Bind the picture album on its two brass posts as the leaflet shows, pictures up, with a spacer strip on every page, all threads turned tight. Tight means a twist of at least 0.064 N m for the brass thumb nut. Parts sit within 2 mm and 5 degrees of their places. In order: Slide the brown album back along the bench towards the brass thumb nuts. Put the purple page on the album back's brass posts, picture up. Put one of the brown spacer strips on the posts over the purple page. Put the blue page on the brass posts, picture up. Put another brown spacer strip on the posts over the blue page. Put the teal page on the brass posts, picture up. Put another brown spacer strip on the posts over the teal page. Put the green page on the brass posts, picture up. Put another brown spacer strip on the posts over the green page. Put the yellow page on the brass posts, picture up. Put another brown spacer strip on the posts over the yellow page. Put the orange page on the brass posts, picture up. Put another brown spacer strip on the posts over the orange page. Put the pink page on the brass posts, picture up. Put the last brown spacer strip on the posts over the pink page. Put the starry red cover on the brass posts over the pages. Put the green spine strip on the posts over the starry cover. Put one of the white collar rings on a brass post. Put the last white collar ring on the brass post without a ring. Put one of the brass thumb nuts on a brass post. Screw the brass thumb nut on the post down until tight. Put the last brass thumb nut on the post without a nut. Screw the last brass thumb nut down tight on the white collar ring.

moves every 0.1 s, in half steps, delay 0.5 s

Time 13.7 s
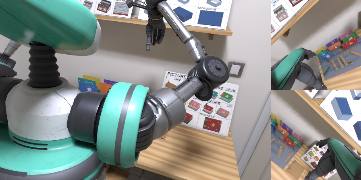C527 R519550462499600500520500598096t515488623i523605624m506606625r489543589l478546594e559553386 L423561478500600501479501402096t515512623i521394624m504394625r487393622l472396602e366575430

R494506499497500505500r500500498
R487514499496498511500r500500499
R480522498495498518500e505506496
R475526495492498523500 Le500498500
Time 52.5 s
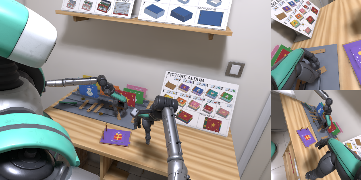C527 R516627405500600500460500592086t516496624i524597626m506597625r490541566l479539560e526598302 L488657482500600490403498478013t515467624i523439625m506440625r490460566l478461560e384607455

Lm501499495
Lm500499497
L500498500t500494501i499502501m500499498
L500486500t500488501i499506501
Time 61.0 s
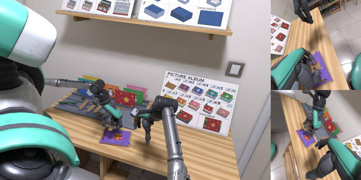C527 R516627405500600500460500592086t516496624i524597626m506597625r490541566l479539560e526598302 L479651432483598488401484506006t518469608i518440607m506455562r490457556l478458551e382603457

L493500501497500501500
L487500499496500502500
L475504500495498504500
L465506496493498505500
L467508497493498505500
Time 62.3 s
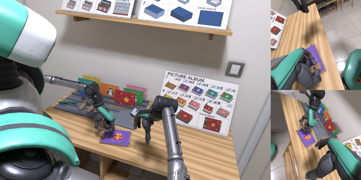C527 R516627405500600500460500592086t516496624i524597626m506597625r490541566l479539560e526598302 L470655432479596481402480507006t518469608i518440607m506455562r490457556l478458551e374596457

L496500502502500485500t502490494i502509495
L494502503502502471500
L493504501501502478500
L498506499
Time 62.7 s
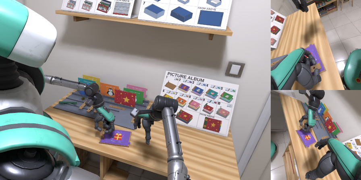C527 R516627405500600500460500592086t516496624i524597626m506597625r490541566l479539560e526598302 L470656432479596481402480507006t518468606i518439609m506455562r490457556l478458551e374596457

L500510500
L502512501
hold
hold
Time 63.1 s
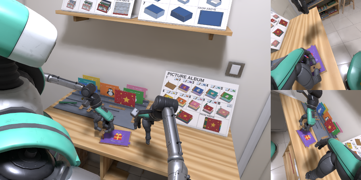C527 R516627405500600500460500592086t515496624i524597626m506597625r490541566l479539560e526598302 L470656433489598482401490507006t518467606i518438609m506455562r490457556l478458551e370589458

L498500499
hold
hold
hold
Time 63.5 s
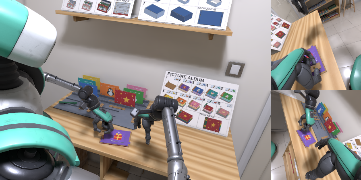C527 R516627405500600500460500592086t515496624i524597626m506597625r490541566l479539560e526598302 L470658432492598482400494507006t518467606i518438609m506455562r490457556l478458551e369588458

Lt501491495i502510495
hold
hold
hold
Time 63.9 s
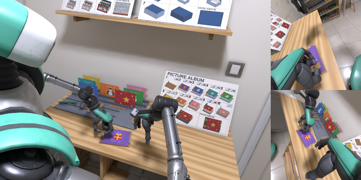C527 R516627405500600500460500592086t516496624i524597626m506597625r490541566l479539560e526598302 L470658432492598482400494507006t518467606i518438609m506455562r490457556l478458551e369588458

L499506502502498497500
L497512501502498492500
L498514499503498490500
L498512499503498490500t500493497i500508496
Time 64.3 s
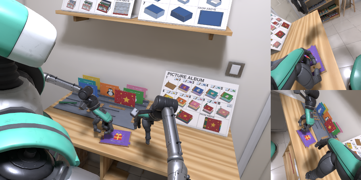C527 R516627405500600500460500592086t516496624i524597626m506597625r490541566l479539560e526598302 L470658432492598482400493507006t518468606i519438609m506455562r490457556l478458551e369588458

L498508499t500498499i500503499
Lt500501500i500499500
Lt501502500i501498500
Lt500503501i500497500
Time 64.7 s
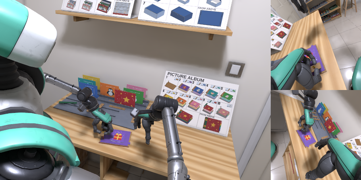C527 R516627405500600500460500592086t515496624i524597626m506597625r490541566l479539560e526598302 L470660433496598483400497506006t518468606i519439609m506455562r490457556l478458551e368587458

Lt500503500i500497500
Lt499505500i499494500m500501502r500501501l500501501
Lt499507500i499492499m500502506r500502504l500500503
Li498494499m500502507l500501504
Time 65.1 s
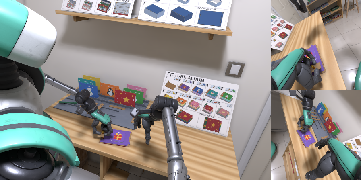C527 R516627405500600500460500592086t515496624i524597626m506597625r490541566l479539560e526598302 L470661433499599484400500505007t518468606i519438609m506455562r490457556l478458551e368586458

Lm500501507r501502504l501503504
Lm500500506r500501505l501502504
Ll501501504
Lr500499503
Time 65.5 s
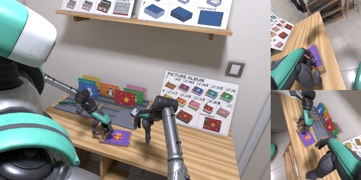C527 R516627405500600500460500592086t516496624i524597626m506597625r490541566l479539560e526598302 L470661433499599484400500505014t518473606i518432609m506455564r490458557l478459552e368586458

Li500501500m500499503r500500502
Ll500500501
Lr500500501
hold
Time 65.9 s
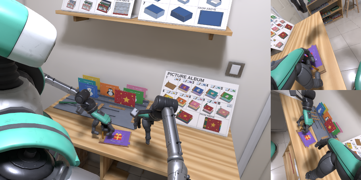C527 R516627405500600500460500592086t516496624i524597626m506597625r490541566l479539560e526598302 L470661433499599484400500505020t517478607i517428608m506457572r490460563l478461557e368586458

L500496500
L500488500
L500480500
L502472501m500500499
L502472501
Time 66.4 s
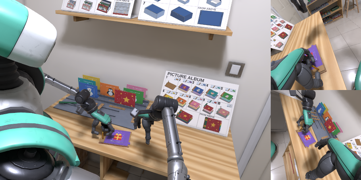C527 R516627405500600500460500592086t516496624i524597626m506597625r490541566l479539560e526598302 L470661433499599484400500505020t517478607i517429608m506456575r490460566l478461560e368586458

L500476500500498500500
L500486500
L500494500
hold
